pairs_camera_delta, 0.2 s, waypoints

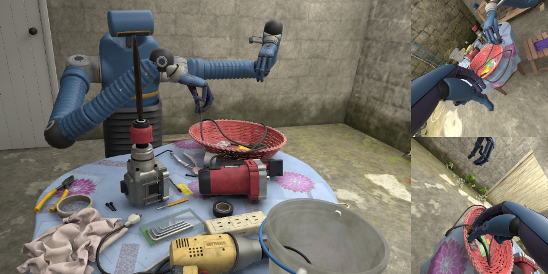R -21 -110 1166, 18 89 43, 98 -20 2, 13, tips 15 27 144, 23 55 142, 7 55 142, -9 36 57. L 246 -260 1332, -7 95 30, 31 -26 91, 37, tips 15 -15 144, 23 -67 142, 6 -67 143, -9 -32 71. Camera 1203, 4 -93 -38

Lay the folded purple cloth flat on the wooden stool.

R: position x=+1 y=+14 z=+12 rotation rx=-0.1 ry=+0.4 rz=-1.0 grip=-13 thumb thumb_x=+2 thumb_y=+13 thumb_z=+0 index index_x=-1 index_y=-8 index_z=-3 middle middle_x=-1 middle_y=-8 middle_z=-4 ring ring_x=+0 ring_y=+0 ring_z=+0 | L: position x=+0 y=+0 z=+0 grip=+1 thumb thumb_x=+0 thumb_y=+0 thumb_z=+0 index index_x=+0 index_y=-1 index_z=+0 middle middle_x=+0 middle_y=+0 middle_z=+0 ring ring_x=+0 ring_y=+0 ring_z=+0
